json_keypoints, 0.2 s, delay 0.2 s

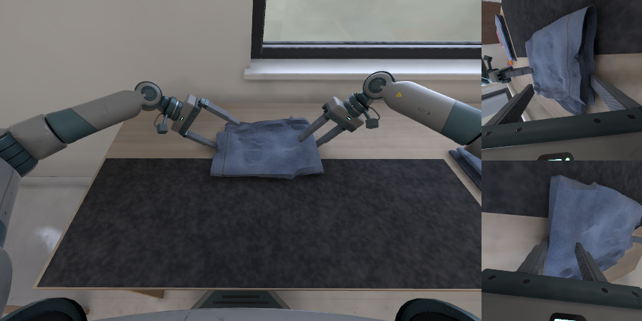R 630 -244 32, 0 53 -85, 0 85 53, 60. L 630 57 68, 0 -81 -58, 0 58 -81, 127. Base. Head 0 52. Camera 131 0 556, 62 0 -79, 0 -100 0
{"right": {"points": [629.9, -308.2, 133.9, 629.9, -278.3, 10.9, 629.7, -210.3, 53.8]}, "left": {"points": [629.6, 154.8, 137.9, 630.3, 99.8, 8.2, 629.8, 14.3, 128.3]}, "base": [0.0, 0.0, 0.000], "head": [0.002, 0.900]}

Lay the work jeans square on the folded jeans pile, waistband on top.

{"right": {"points": [630.2, -308.3, 133.7, 630.1, -278.2, 10.8, 629.9, -210.3, 53.7]}, "left": {"points": [628.8, 139.5, 138.2, 629.4, 83.9, 8.6, 629.0, -1.3, 129.7]}, "base": [0.0, -0.1, -0.001]}
